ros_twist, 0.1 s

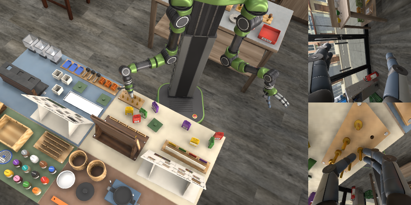R 280 -492 841, -4 14 -99, -96 -29 0, 16, tips 0 -17 145, 12 16 147, -12 16 147. L 443 522 1060, 67 56 -50, -38 -32 -87, 126, tips 0 75 145, 12 -74 147, -12 -74 147. Base. Camera 1331 -444 2602, -49 6 -87, -1 100 8

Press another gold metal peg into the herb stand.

right_twist: {linear: {x: 0.000, y: 0.000, z: 0.000}, angular: {x: 0.00, y: 0.00, z: 0.00}}
right_gripper: {position: 0.016}
right_thumb: {thumb_x: 0.000, thumb_y: 0.000, thumb_z: 0.000}
right_index: {index_x: 0.000, index_y: 0.000, index_z: 0.000}
right_middle: {middle_x: 0.000, middle_y: 0.000, middle_z: 0.000}
left_twist: {linear: {x: 0.000, y: 0.000, z: 0.000}, angular: {x: 0.00, y: 0.00, z: 0.00}}
left_gripper: {position: 0.126}
left_thumb: {thumb_x: 0.000, thumb_y: 0.000, thumb_z: 0.000}
left_index: {index_x: 0.000, index_y: 0.000, index_z: 0.000}
left_middle: {middle_x: 0.000, middle_y: 0.000, middle_z: 0.000}
cmd_vel: {linear: {x: 0.000, y: 0.000}, angular: {z: 0.00}}
